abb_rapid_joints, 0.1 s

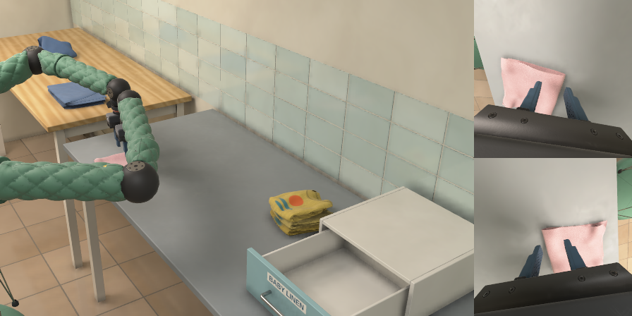R joints 92 46 -85 115 93 -92 -10, 698 -140 66, 3 5 -100, -98 18 -2, 43. L joints 100 28 -95 106 98 -84 -23, 717 -29 67, 1 -6 -100, 98 -18 2, 44. Torso joints 463. Base. Camera -136 -1909 1020, 53 72 -45, 81 -59 1
T_ROB_R: MoveAbsJ [92.4,45.7,-85.0,115.2,93.0,-91.6,-10.2], vmax, fine, tool0;
T_ROB_R: g_MoveTo 43.2;
T_ROB_L: MoveAbsJ [100.3,28.0,-94.8,105.8,98.4,-83.8,-23.2], vmax, fine, tool0;
T_ROB_L: g_MoveTo 44.3;
Set_torso [462.7];
Set_base [0.0,0.0,0.0];

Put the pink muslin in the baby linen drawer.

T_ROB_R: MoveAbsJ [91.2,45.0,-85.3,112.0,95.3,-92.1,-12.5], vmax, fine, tool0;
T_ROB_L: MoveAbsJ [99.2,26.4,-95.4,102.1,100.7,-85.2,-25.3], vmax, fine, tool0;
T_ROB_L: g_MoveTo 45.8;
